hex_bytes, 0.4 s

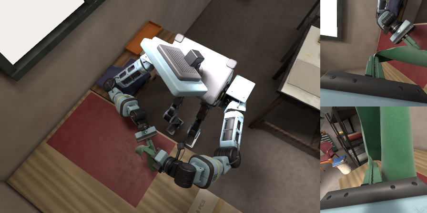R -40 1140 290, 38 25 -89, -91 -4 -40, 2. L -58 926 241, -71 44 55, 36 90 -26, 2. Base. Camera 1364, 0 90 44, 100 0 0

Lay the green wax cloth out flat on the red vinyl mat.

8128B768576469963BFFF7CF87D7F47E353E64DFE6800800800
